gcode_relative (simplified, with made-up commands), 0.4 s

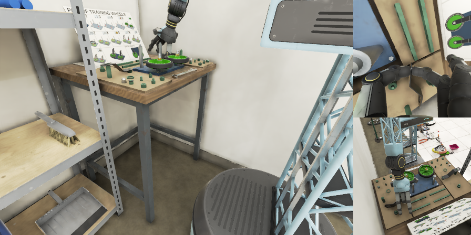R 750 -331 833, 37 -2 -93, 84 -41 35, 0, tips 0 -15 157, 30 95 177, 0 7 160, -30 96 176. Base. Camera 149 586 1012, 40 -78 -49, -88 -48 3

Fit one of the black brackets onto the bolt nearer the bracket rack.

G91 G1 X-3.5 Y-0.1 Z1.4 A-0.1 B-8.1 C0.1 S0.0
